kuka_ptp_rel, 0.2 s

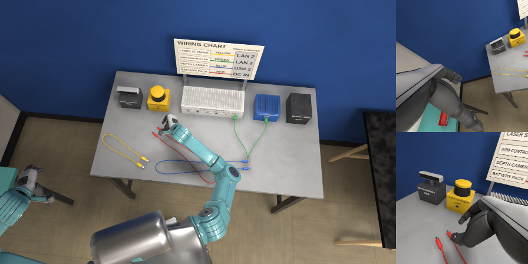R joints 40 37 -30 97 30 -65 72, 613 -247 106, 27 47 -84, 86 -50 0, 14, tips 15 26 125, 15 67 125, 6 43 74. L joints 125 48 -59 110 94 -115 61, 391 227 488, 0 0 -100, -100 0 0, 96, tips 15 12 123, 21 -106 124, 4 -106 125. Torso joints 340. Base. Camera -14 -151 1434, 36 -17 -92, -41 -91 1

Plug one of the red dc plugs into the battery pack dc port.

R: GRIP(23.0)
R: SET_thumb({thumb_x 0.0, thumb_y -9.0, thumb_z 1.9})
R: SET_index({index_x -1.0, index_y 11.7, index_z 1.6})
